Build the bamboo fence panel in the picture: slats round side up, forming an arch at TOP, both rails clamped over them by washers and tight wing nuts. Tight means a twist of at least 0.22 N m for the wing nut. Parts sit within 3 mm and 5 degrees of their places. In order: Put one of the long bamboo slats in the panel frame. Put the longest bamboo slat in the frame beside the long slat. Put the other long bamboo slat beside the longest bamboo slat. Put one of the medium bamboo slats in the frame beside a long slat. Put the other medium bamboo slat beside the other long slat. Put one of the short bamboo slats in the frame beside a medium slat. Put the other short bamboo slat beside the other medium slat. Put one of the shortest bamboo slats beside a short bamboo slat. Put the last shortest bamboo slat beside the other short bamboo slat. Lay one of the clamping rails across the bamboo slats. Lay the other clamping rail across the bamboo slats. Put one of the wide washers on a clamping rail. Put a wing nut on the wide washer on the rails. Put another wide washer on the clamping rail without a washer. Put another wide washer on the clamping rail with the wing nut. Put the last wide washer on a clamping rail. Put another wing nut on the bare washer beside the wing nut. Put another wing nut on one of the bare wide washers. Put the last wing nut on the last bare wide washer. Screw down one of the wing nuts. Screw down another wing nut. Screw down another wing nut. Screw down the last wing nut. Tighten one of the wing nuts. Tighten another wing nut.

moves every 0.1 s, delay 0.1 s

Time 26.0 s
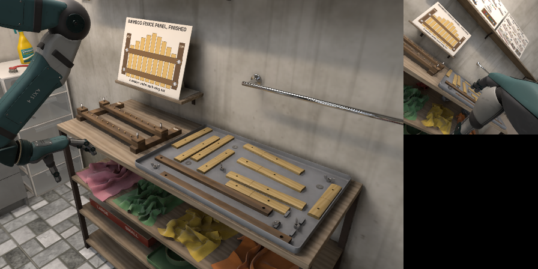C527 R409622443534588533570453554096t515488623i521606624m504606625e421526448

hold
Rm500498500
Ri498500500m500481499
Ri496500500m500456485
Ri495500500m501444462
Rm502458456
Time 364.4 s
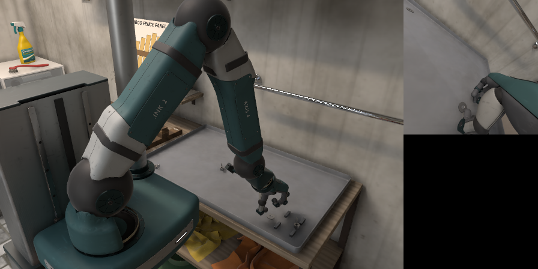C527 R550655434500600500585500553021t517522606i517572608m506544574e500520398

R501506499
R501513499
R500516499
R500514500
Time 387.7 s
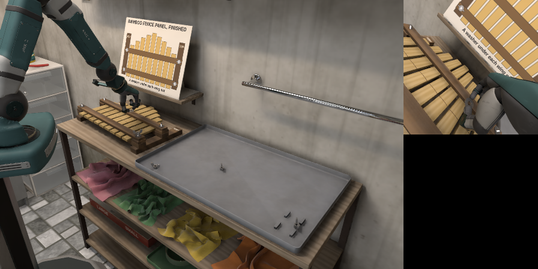C527 R420634569501600500554500584010t517529607i518563608m506545565e379511499

R443499544501485501500
R444499546500485501500
R446501547500486501500
R448501549501487501500
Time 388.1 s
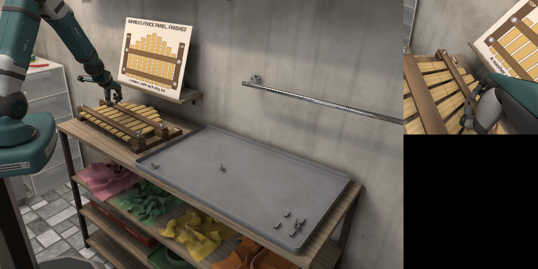C527 R398634585500600499535500594010t517529607i518563608m506545565e372513506

R451502552501488501500
R455502554500489500500
R464504558500491500500
R474504560501494500500
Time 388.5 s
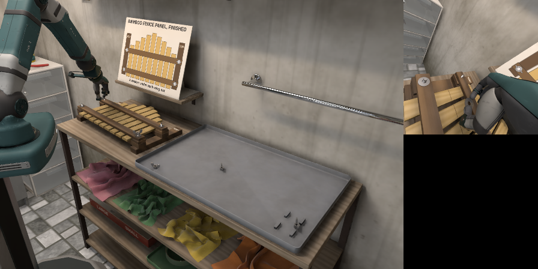C527 R380635605500600499518501598010t517529607i518563608m506545565e367519517

R490505553
R502505541
R505508523501501500500
R502511509
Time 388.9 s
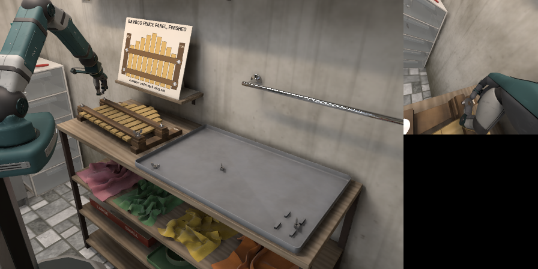C527 R375637626500600499513501599010t517529607i518563608m506545565e365530529

R500510502t500502499i501496498
R500507500t500501499m500499501
R500504500m500499502
hold
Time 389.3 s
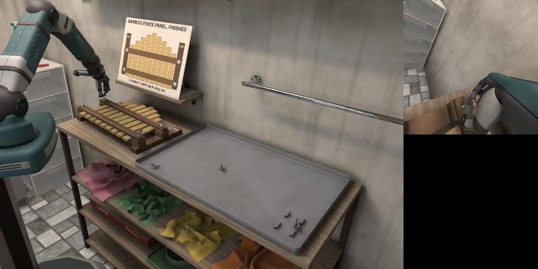C527 R375641629500600500513500599009t517529607i518563608m506544565e366533531

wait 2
R500500500
R500501500
R500502499
R500502499
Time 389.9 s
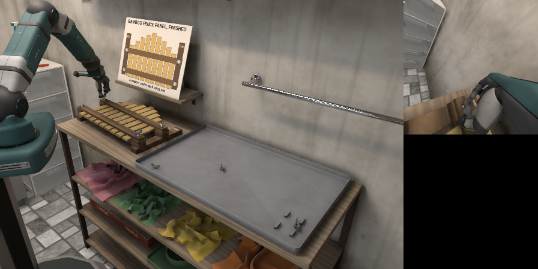C527 R375641629500600500513500599009t517529607i518563608m506544567e366533532

R500502500
R500502500
R500502500
R500502499
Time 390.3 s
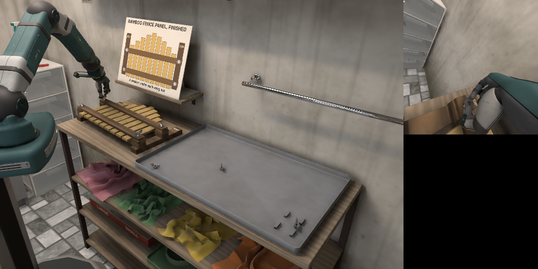C527 R375642629500600500513500599009t517529607i518563608m506544567e366534532

R500502500
R500503500
R500504500
R500505500
